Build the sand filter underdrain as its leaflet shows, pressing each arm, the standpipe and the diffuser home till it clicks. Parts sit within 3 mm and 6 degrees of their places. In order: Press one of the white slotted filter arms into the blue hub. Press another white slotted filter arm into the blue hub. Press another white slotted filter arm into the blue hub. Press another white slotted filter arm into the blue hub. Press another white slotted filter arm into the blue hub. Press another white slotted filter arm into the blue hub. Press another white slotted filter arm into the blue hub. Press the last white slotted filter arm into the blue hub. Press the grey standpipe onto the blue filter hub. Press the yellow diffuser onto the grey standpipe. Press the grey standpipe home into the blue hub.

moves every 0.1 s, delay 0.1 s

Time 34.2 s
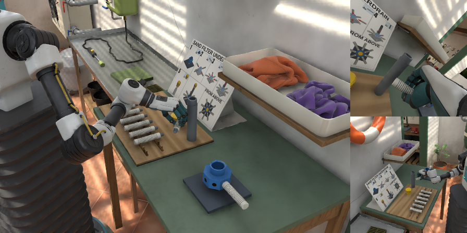C532 R505675522542590495590457489018t516529624i521562625m504561626r488560622l472558609e432646453

R553500461499521501500
R555500463500521501500
R556501466502520502500
R555503468503518502500
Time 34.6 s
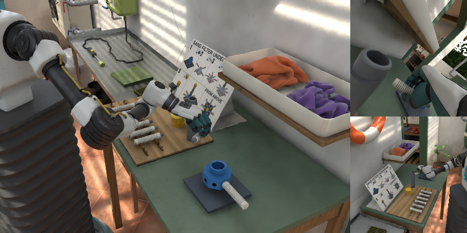C532 R526675506538591483584458464018t516529624i521562625m504561626r488560622l472558609e447633453

R555504470505517502500t497521492
R552507473506516502500
R546509476506515501500
R539512480505513501500
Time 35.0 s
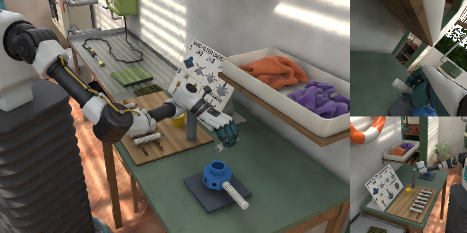C532 R548678494531593481574464443018t515529624i521562625m504561626r488560622l472558609e453637464

R532514483505512500500
R526516486505511500500
R517517488504510500500
R509517492503509500500
